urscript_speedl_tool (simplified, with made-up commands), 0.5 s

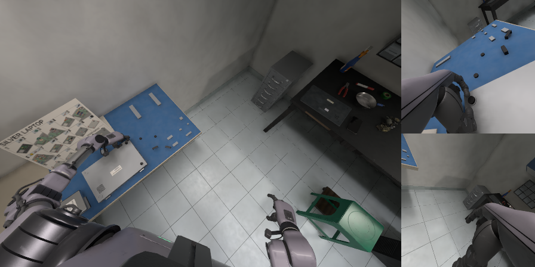R 336 732 -95, 0 100 0, 32 0 95, 56, tips 15 -2 124, 25 95 126, 5 44 74, -11 40 66, -27 38 60. L -518 868 267, -5 100 -4, -58 -6 -81, 11, tips 15 -28 108, 22 -64 109, 5 -44 74, -11 -40 66, -27 -38 59. Base. Head 19 69. Camera 1710, 0 93 36, 100 0 0

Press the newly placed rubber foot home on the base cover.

right: speedl(in_tool([0.000, 0.000, 0.000, 0.00, 0.00, 0.00]), a=5)
right: rq_move(106)
right: set_thumb([0.000, 0.000, 0.000])
right: set_index([0.000, 0.000, 0.000])
right: set_middle([0.000, 0.000, 0.000])
right: set_ring([0.000, 0.000, 0.000])
right: set_little([0.000, 0.000, 0.000])
left: speedl(in_tool([-0.001, 0.006, 0.025, -0.04, -0.01, 0.00]), a=5)
left: rq_move(225)
left: set_thumb([0.000, 0.000, 0.000])
left: set_index([0.000, 0.000, 0.000])
left: set_middle([0.000, 0.000, 0.000])
left: set_ring([0.000, 0.000, 0.000])
left: set_little([0.000, 0.000, 0.000])
set_base([0.000, 0.000, 0.000])
set_head([0.00, 0.00])
